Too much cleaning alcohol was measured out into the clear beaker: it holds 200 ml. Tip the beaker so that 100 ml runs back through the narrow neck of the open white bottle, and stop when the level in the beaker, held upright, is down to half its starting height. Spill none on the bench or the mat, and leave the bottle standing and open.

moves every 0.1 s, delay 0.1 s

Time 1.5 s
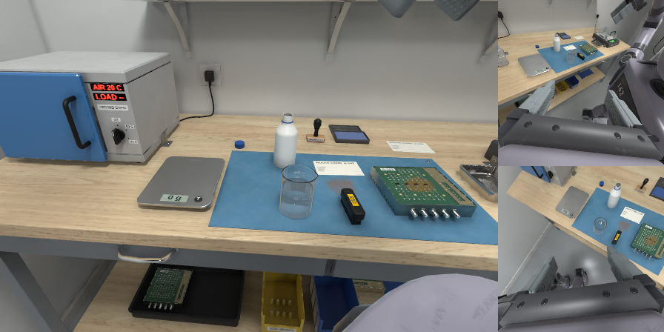C531 R534503310464583543581504559094e609503278 L436512265570545556564497423094e380549200

hold
R498504503500502500500
R494510508500505500500
R488521516499509500500
R482530525499514500500
R479536529499518499500
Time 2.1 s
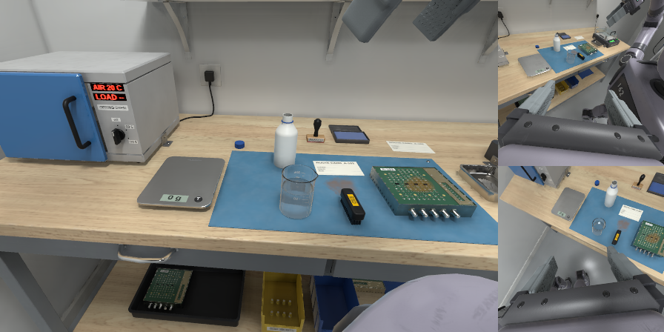C531 R530510316470583547588505548094e607501279 L436512265570545556564497423094e380549200

R479538529499519499500e482482509
R480537528499519500500e480484518
R482536528499519500500e477487527
R484534526500519500500e475490530
R484533524500519500500e473492531
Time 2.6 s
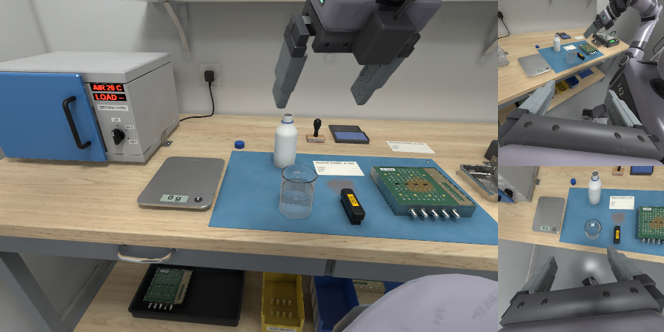C531 R520530331489585552599504515094e596493289 L436512265570545556564497423094e380549200

R486532522499519500500e471493530
R488530521499519500500e470495529
R490528520499519500500e471499529
R492527518499519500500e471503529
R493525517499519500500e473507528
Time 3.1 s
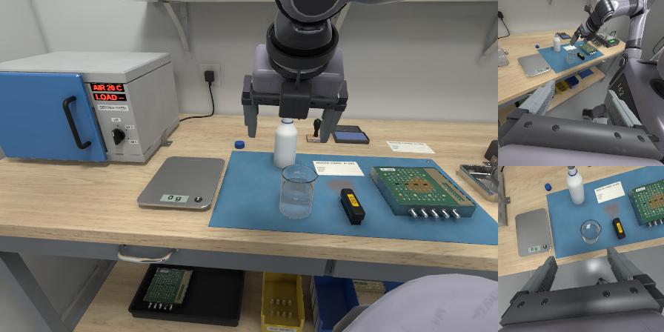C531 R514545342508586551598503480094e581491304 L436512265570545556564497423094e380549200

R494525515500519499500e474510527
R496524514500519499500e476511525
R497522513499519500500e478510521
R499520511499519500500e480511519
R500519509499519500500e482510515
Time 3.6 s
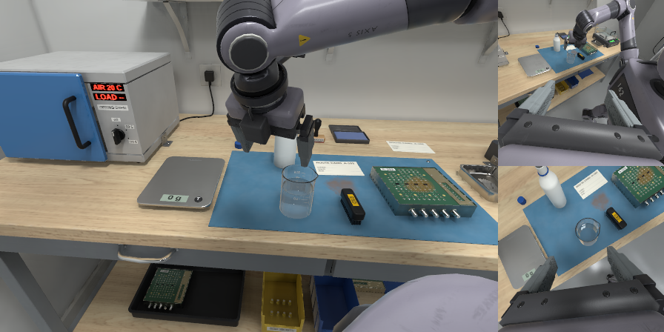C531 R512558350526586544585501447094e568497317 L436512265570545556564497423094e380549200

R501518508499518500500e484509513
R503516507499518499500e486511513
R504514505499514499500e491511511
R504512504499508500500e497509507
R503508503500503500500
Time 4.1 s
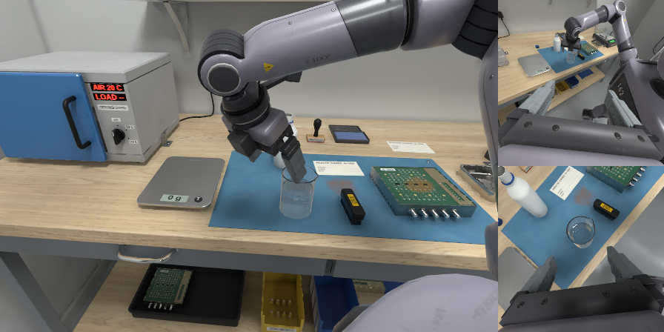C531 R513566353537587533567500426094e562502322 L436512265570545556564497423094e380549200

hold
hold
R500501500
R503507503
R507516506500501500500
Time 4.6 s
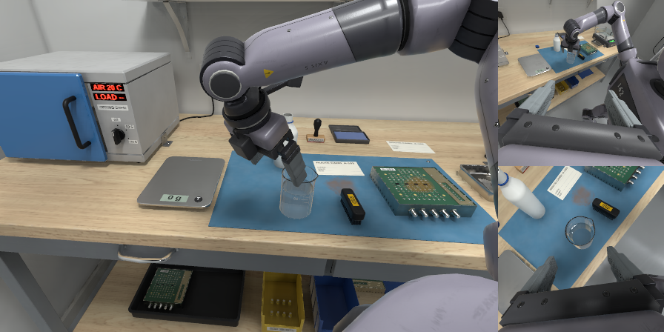C531 R514568354538586533567500426094e562503323 L436512265570545556564497423094e380549201

R513527510
R517534513500501501500
R519538514500502501500
R519538513
R515532511e507517507
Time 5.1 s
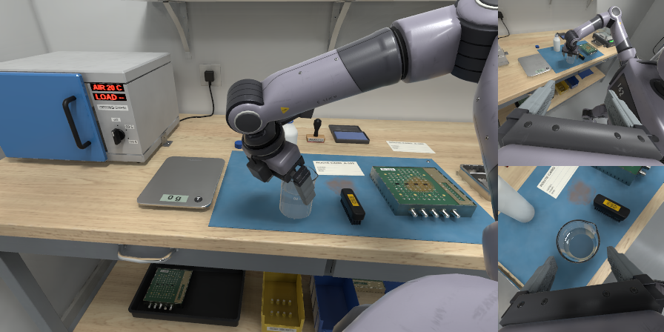C531 R523585360538587532565500424094e566510327 L436512265570545556564497423094e380549200

R511525509500500500500e506515506
R507517507
R504510504
R502504502
R501501501
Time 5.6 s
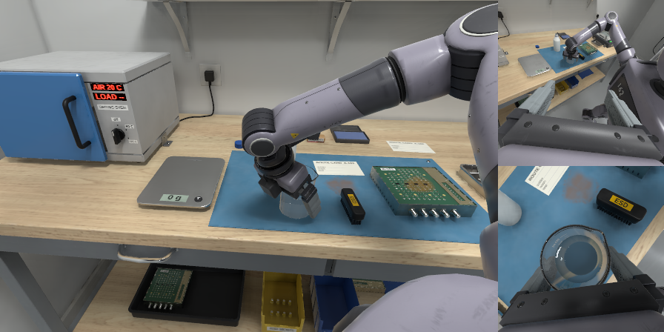C531 R526593363538587532565500424094e568514328 L436512265570545556564497423094e380549201

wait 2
R500500500500500500460
R500500500500500500460
R500500500500500500460
hold
R500500499500500500460
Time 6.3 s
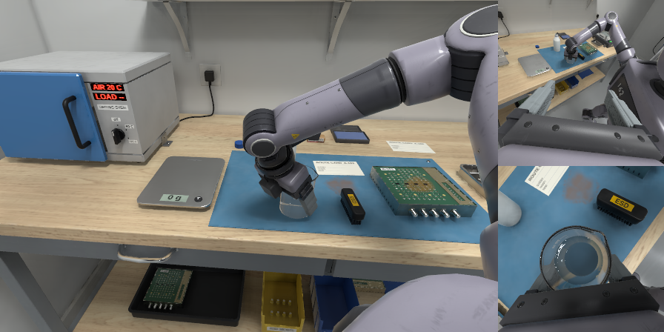C531 R526593363538587532565500424072e568514328 L436512265570545556564497423094e380549200

R500500499500500500490
R500499499500500500490
R500495500500500500490
R499488501
R498477504
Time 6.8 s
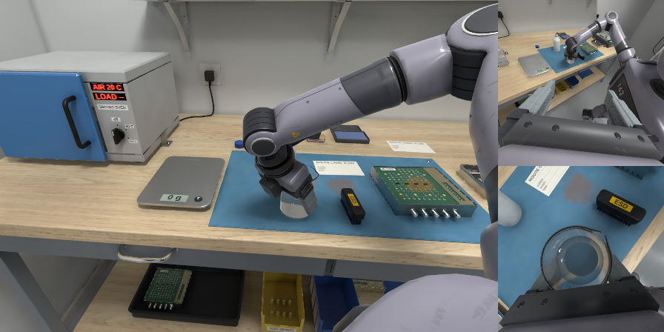C531 R526591363538587532565500424072e569514328 L436512265570545556564497423094e380549200

R497467508500499500500
R494461516500496500500
R490461524500494500500
R486465532500493500500
R484471537501492500500
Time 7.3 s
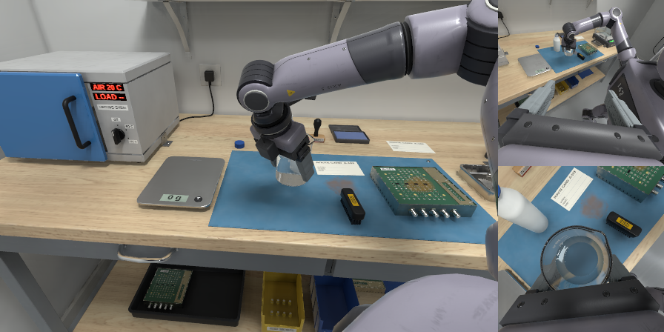C531 R522573373535587534570500429072e567508325 L436512265570545556564497423094e380549200

R482478540501492501500e481501505
R481483543501492503500
R481488541501492508500
R481492537502492514500
R483495530502493517500
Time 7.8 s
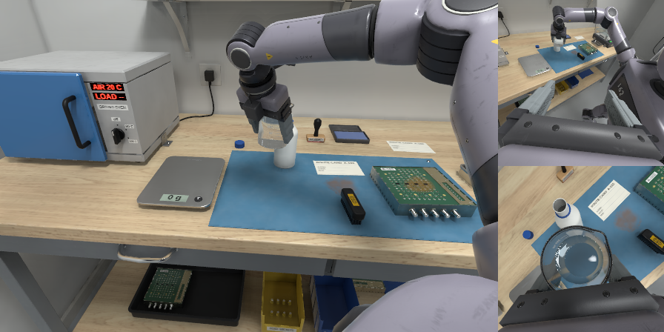C531 R513565394520590539579509440072e559510328 L436512265570545556564497423094e380549200

R485497526501495517500
R486497522501495517500
R488498520500496518500
R490499518500496518500
R491499517500496517500
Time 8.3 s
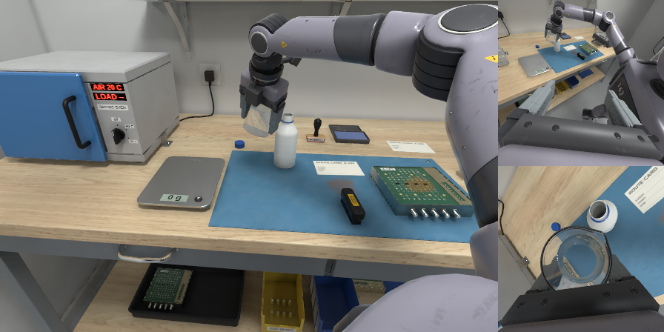C531 R506564406488591540577534447072e562516331 L436512265570545556564497423094e380549200

R493499514500496515500
R497500510499497513500
R500501507499498509500
R502501504500499505500
R501500502
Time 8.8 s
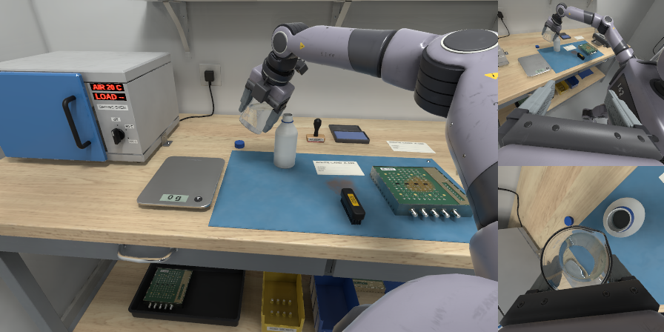C531 R505564411469587538572548450072e565521332 L436512265570545556564497423094e380549200

hold
hold
hold
R502500499500500502500e504497498
R503500499500500504500e507497497
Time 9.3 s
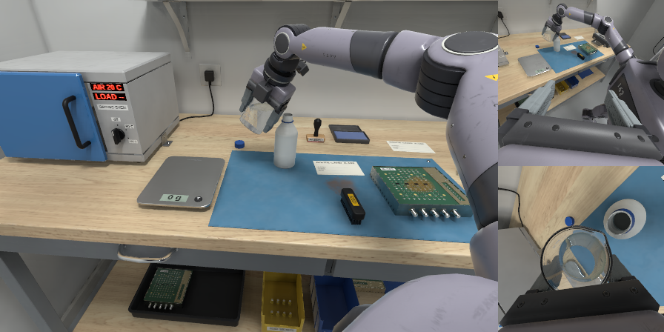C531 R505565411467586539571549450072e566521332 L436512265570545556564497423094e380549200

R505500499500500505500e511499497
R505501499500500507500e513502498
R503499499500500508500
R501498499499500508500
R498495499499500509500
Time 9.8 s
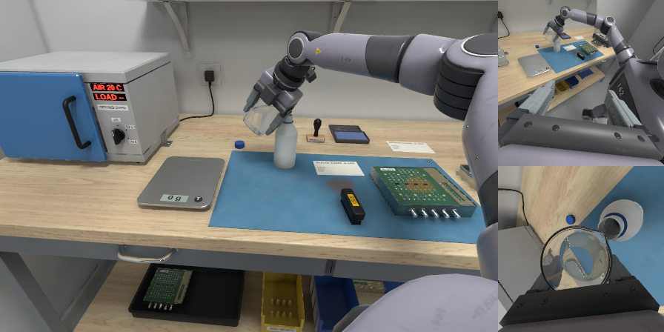C531 R507565411457582538565558450072e571522330 L436512265570545556564497423094e380549200

R498495500499500509500
R499495500500500507500
R500497500500500504500
R500498499500500502500e501497499
R500498499500500502500e501495498
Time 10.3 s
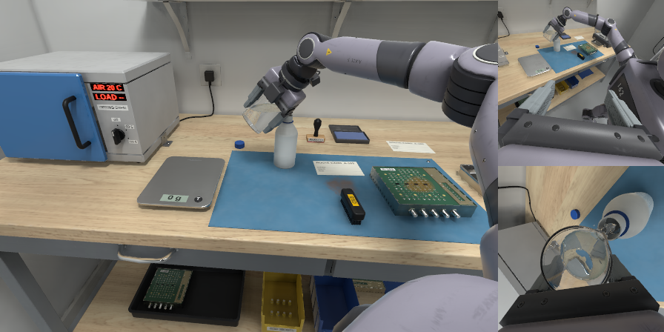C531 R506563411448577538558564449072e574523330 L436512265570545556564497423094e380549200

R499497500500500502500e501498499
hold
R500499500500500501500
R500498499500500502500
hold
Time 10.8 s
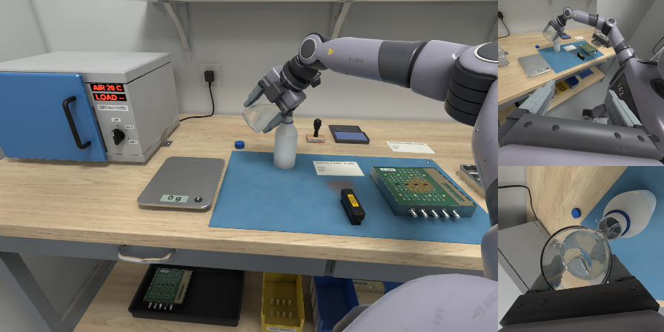C531 R506563411446575537556565449072e575523330 L436512265570545556564497423094e380549200

R501498500500500501500
R500498500500500501500
R500499500500500502500
R500499500
R500499500500500501500
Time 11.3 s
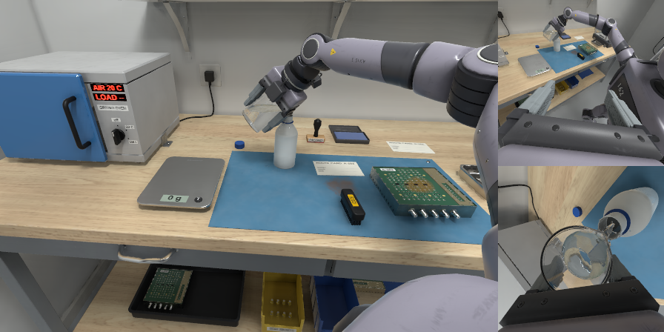C531 R506563411444574537555567449072e576524330 L436512265570545556564497423094e380549200

R500498500500500501500
R500498500500500502500
hold
R500499499500500501500
R500498499500500501500
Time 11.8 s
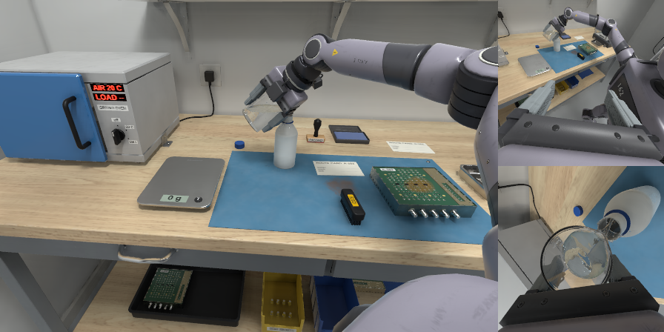C531 R506562411443573537553568449072e576524330 L436512265570545556564497423094e380549200

hold
R500498500500500501500
R500498500500500502500
hold
R500499500500500501500
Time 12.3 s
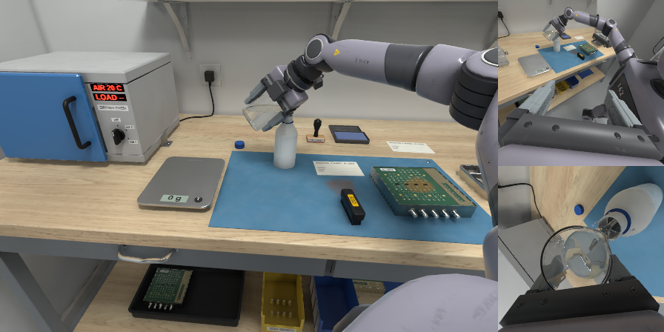C531 R506562411441572537552569449072e577525329 L436512265570545556564497423094e380549200

R500499500500500501500
R500499500
R500499499500500501500
R500499499499500501500
R500498500499500502500
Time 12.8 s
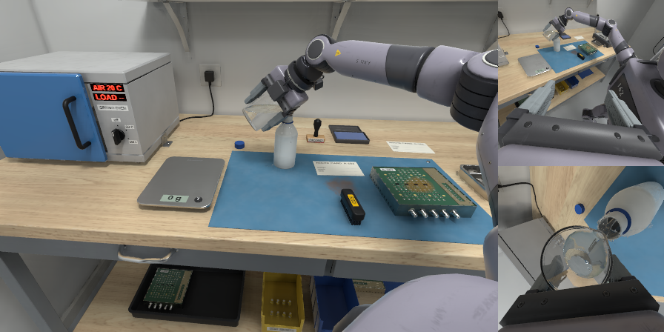C531 R506561411440571537550569449072e577525329 L436512265570545556564497423094e380549200

hold
hold
R500499499501500501500
R500498499
R500498500500500501500
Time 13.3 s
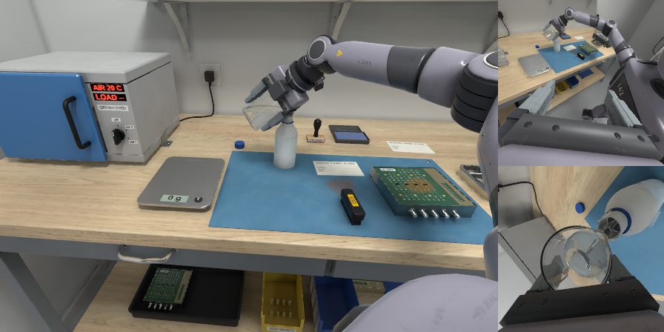C531 R506561411438570537549571449072e578526329 L436512265570545556564497423094e380549200

Re499497499
R500499500500500501500
R500498500500500502500
hold
R500499500500500501500
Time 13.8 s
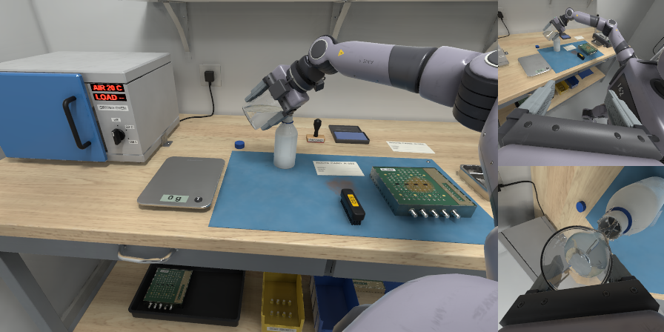C531 R506561411437568536547571448072e578525329 L436512265570545556564497423094e380549200

R500498500500500501500
hold
hold
hold
hold
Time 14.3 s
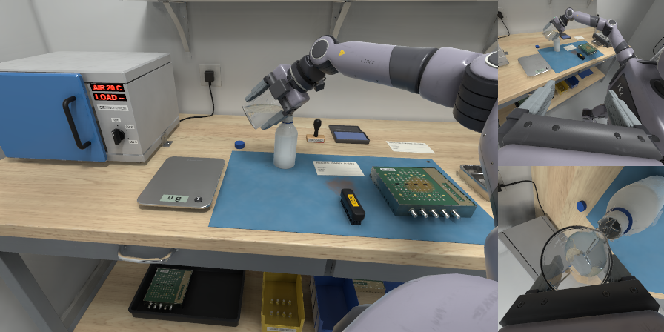C531 R506560411436568536547572448072e578525329 L436512265570545556564497423094e380549200

hold
hold
hold
hold
hold
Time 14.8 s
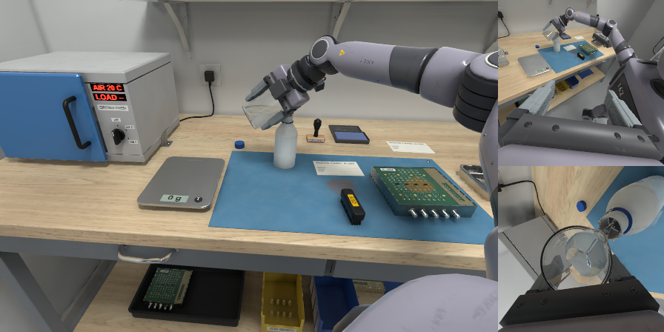C531 R506560411436568536547572448072e578525329 L436512265570545556564497423094e380549200

R500499499500500502500
R500498499500500503500
hold
R500498500500500501500
R500499500500500501500
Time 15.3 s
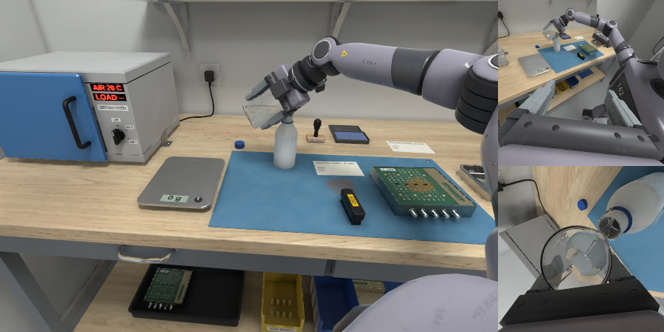C531 R506560411434566536545573448072e579526329 L436512265570545556564497423094e380549200

R501499500500500502500
R501499500
R500499500500500501500
R500498500
R500498500500500501500
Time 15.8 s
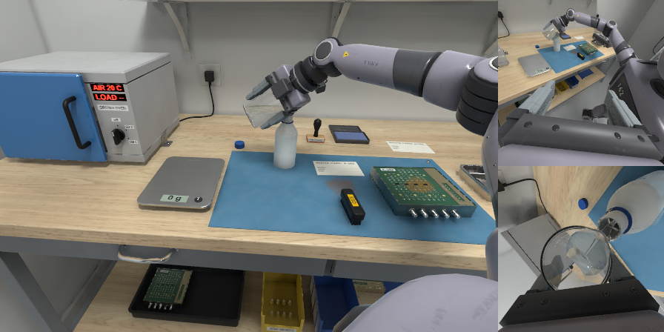C531 R506560411433565536543574448072e579527329 L436512265570545556564497423094e380549200

hold
R500499500500500501500
R500499500500500502500
hold
R500498499500500501500
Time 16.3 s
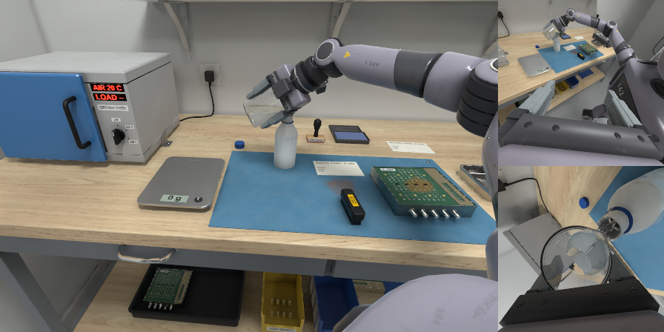C531 R506559411431563536541575448072e580527329 L436512265570545556564497423094e380549200

R500498499500500501500
R500498500
R500499500500500501500
R500498500500500501500
R500499500500500502500
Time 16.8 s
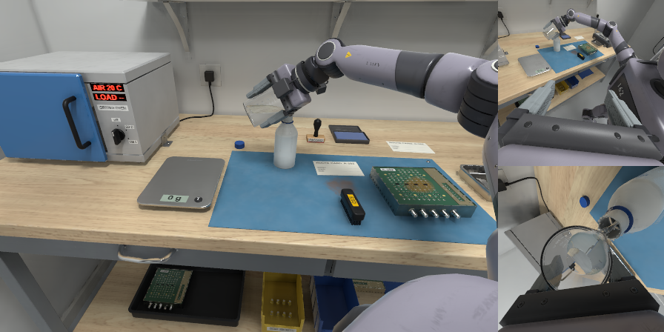C531 R506559411430562536540575448072e580527329 L436512265570545556564497423094e380549200

R500499500
R501499500e500497499
R501498500500500501500e499495499
Re499495499
R500499500500500501500
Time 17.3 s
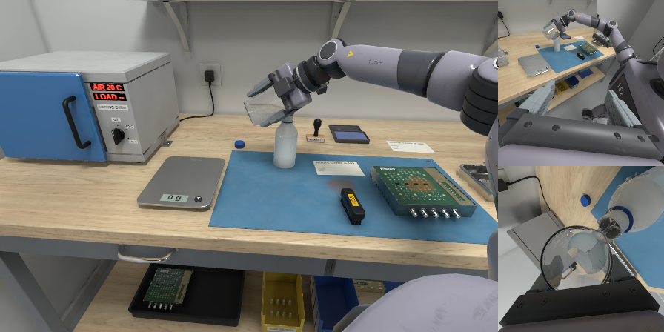C531 R506558411429560536538576448072e580526328 L436512265570545556564497423094e380549200

hold
R500503499500500495500
R500507499501500489500
R500508500502500484500
R501510500502500482500
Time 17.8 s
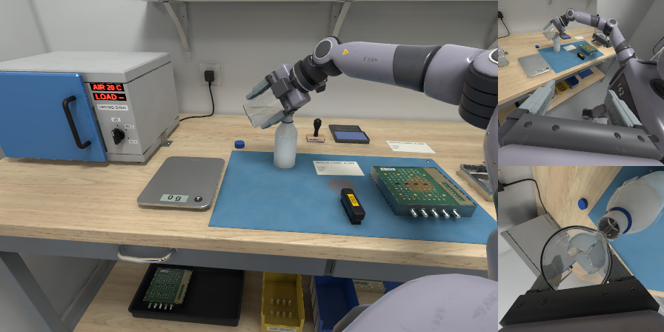C531 R506560411437569536548571449072e577522329 L436512265570545556564497423094e380549200

R502510500502500481500
R503509500502500481500
R503507500502500482500
R502505500502500483500
R501504500502500483500
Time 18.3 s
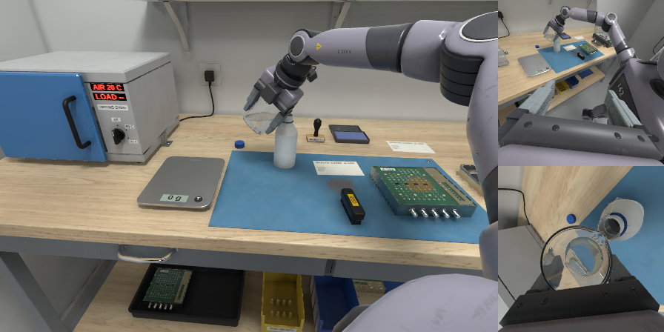C531 R507565411463584539569553451072e567515329 L436512265570545556564497423094e380549200

R499504500502500483500e478494502
R497505499502500483500
R496506499502500484500
R495505499502500484500
R494506499501500483500
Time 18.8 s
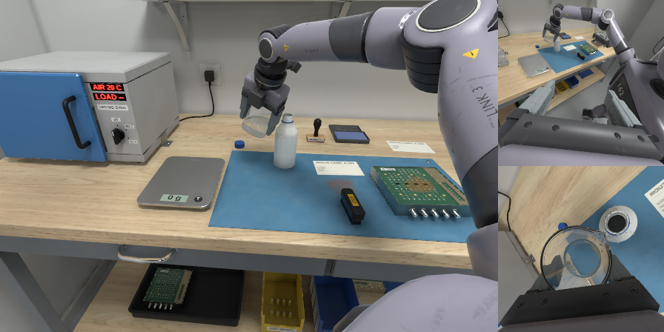C531 R506567411490590542582531452072e553512330 L436512265570545556564497423094e380549200

R495505500501500483500e470503501
R497506500502500484500e477509504
R499505500502500484500e484516506
R501505500502500484500e487520508
R502504500502500487500e492517506
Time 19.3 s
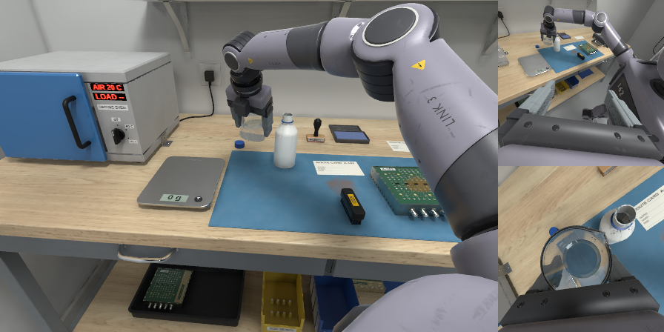C531 R504570411517588544588507452072e542517332 L436512265570545556564497423094e380549200

R503502501502500491500e495512504
hold
R501500500
hold
hold
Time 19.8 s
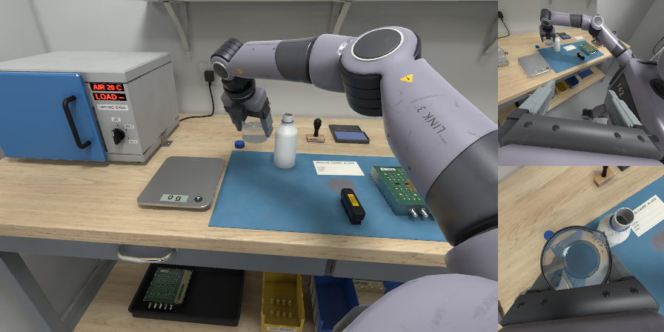C531 R505571411524586545588500452072e541520333 L436512265570545556564497423094e380549200

R497497495500501500500
R495494487499503500500
R499493473499506500500e513491498
R506494460499509500500
R514497455500510500500
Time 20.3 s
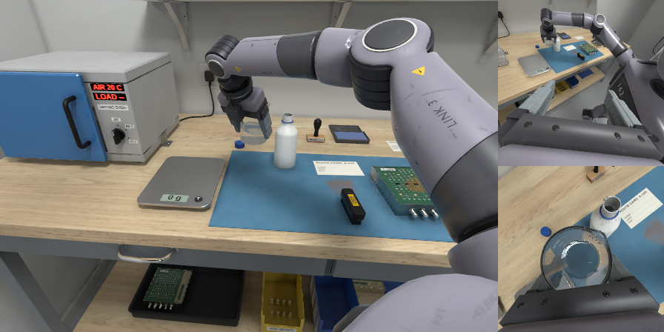C531 R505569401527586542584500445072e546517332 L436512265570545556564497423094e380549200

R518500454499510500500
R521503456499509500500
R523506457499509500500e531496495
R525510459499509500500e530501496
R526516460499509500500e528504496
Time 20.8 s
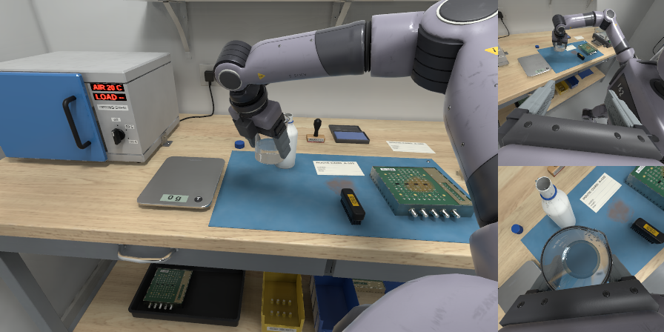C531 R516572378533587537574501432072e562512329 L436512265570545556563497423094e380549200

R525522465499509500500e525506497
R523528470500508499500e520511500
R518531478500506499500e513512502
R512532485499504500500
R506524492
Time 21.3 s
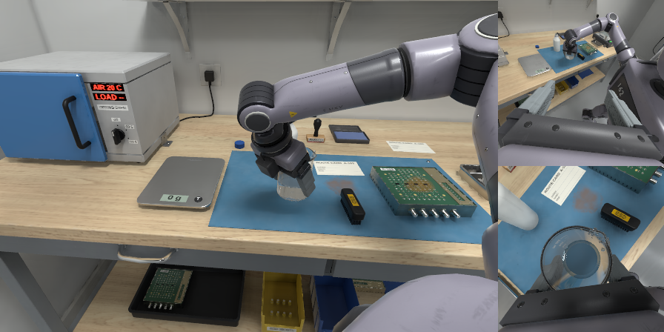C531 R526586364538587533565500424072e571517329 L436512265570545556564497423094e380549200

R503516496
R501510499
R500509499
R500507499
R500505500
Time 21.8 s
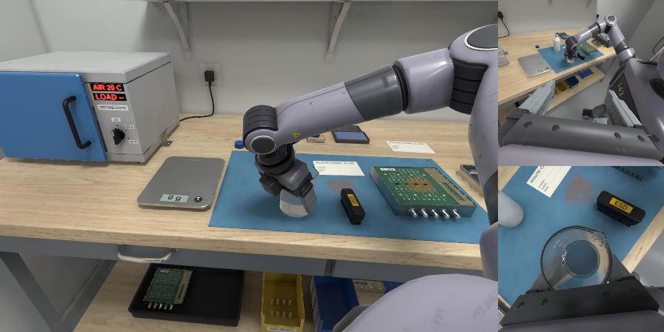C531 R526593363538587532565500424072e571519330 L436512265570545556564497423094e380549200

R500502500
hold
hold
R500500500500500500522
hold
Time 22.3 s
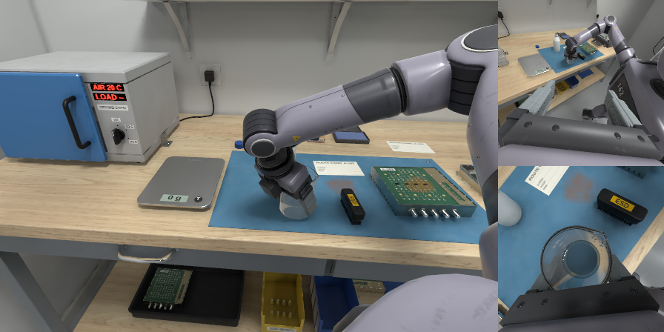C531 R526593363538587532565500424072e571519330 L436512265570545556564497423094e380549200

hold
hold
hold
hold
R499498499
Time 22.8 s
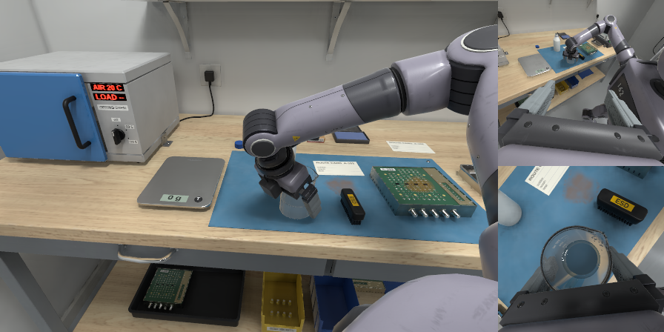C531 R526593363538587532565500424094e571519330 L436512265570545556564497423094e380549200

R497494498
R494486495
R490478491
R487469488
R484463486
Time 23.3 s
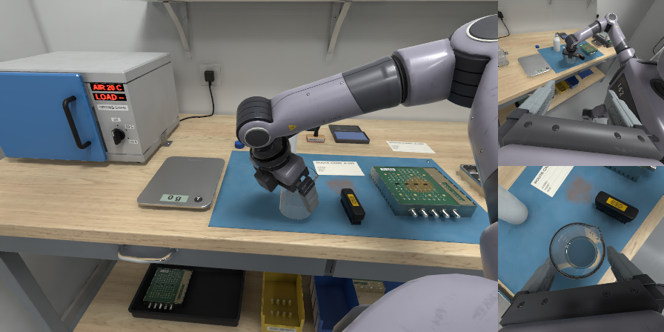C531 R522584360538587532565500424094e569515328 L436512265570545556564497423094e380549200

R484461484e491483494
R486461481e492484493
R493464476e497485492
R501469470e505487490
R507478470e509490491
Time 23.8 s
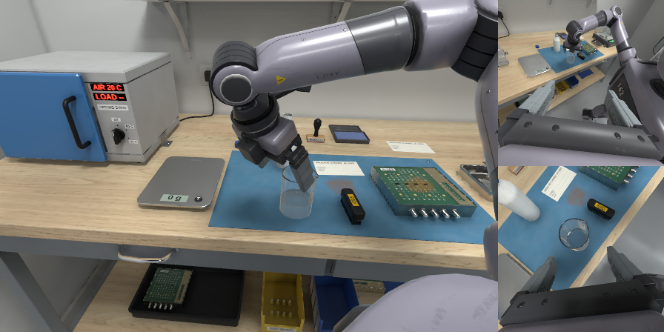C531 R517565348538587532565500424094e567506324 L436512265570545556564497423094e380549200

R508487478e508492492
R506494488500501499500e504493494
Re501496497
hold
hold
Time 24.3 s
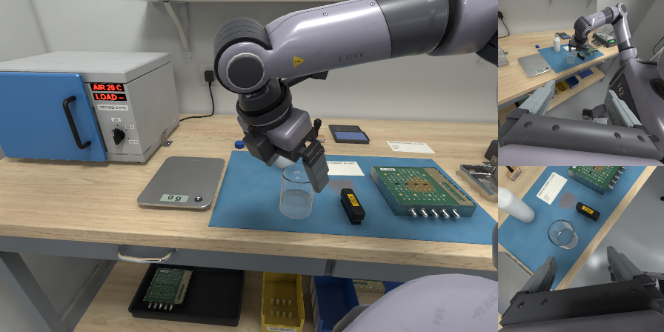C531 R520561342538587532564500423094e570504322 L436512265570545556564497423094e380549200

hold
hold
hold
hold
hold
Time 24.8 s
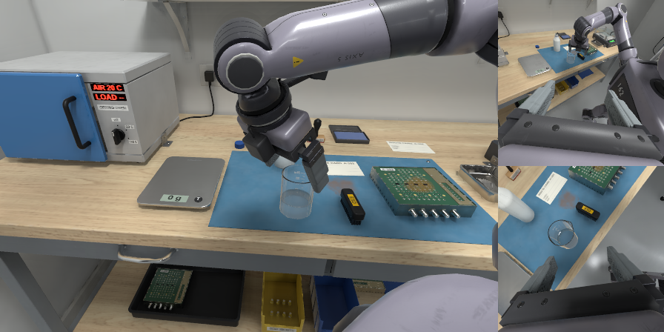C531 R519561342538587532564500423094e570504322 L436512265570545556564497423094e380549200

hold
hold
hold
hold
hold
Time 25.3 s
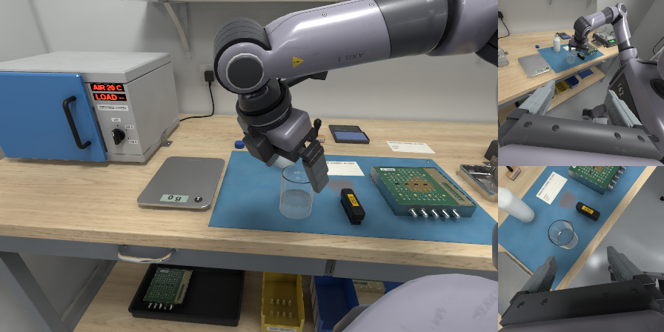C531 R519561342538587532564500423094e570504322 L436512265570545556564497423094e380549200

hold
hold
hold
hold
hold
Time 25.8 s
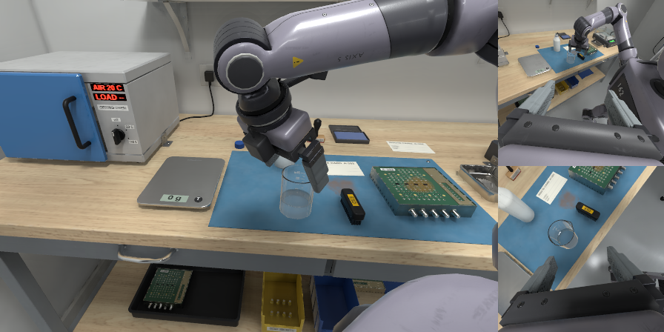C531 R519561342538587532564500423094e570504322 L436512265570545556564497423094e380549200

done
